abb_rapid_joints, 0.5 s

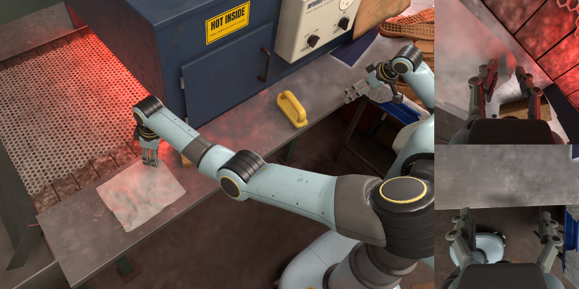R joints 2 21 129 18 -98 13, 433 -302 62, 46 -1 -89, 0 -100 1, 104. L joints 58 14 38 5 -88 32, 653 402 16, 7 7 -99, 68 -73 0, 34. Torso joints 390. Camera 38 615 934, 47 -36 -81, -61 -79 0
T_ROB_R: MoveAbsJ [1.8,21.0,129.2,18.0,-97.9,13.2], vmax, fine, tool0;
T_ROB_R: g_MoveTo 104.0;
T_ROB_L: MoveAbsJ [57.6,13.6,38.1,4.6,-87.9,32.0], vmax, fine, tool0;
T_ROB_L: g_MoveTo 33.5;
Set_torso [389.5];

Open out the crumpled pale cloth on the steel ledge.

T_ROB_L: MoveAbsJ [55.3,18.1,50.2,9.4,-99.5,18.7], vmax, fine, tool0;
T_ROB_L: g_MoveTo 38.5;
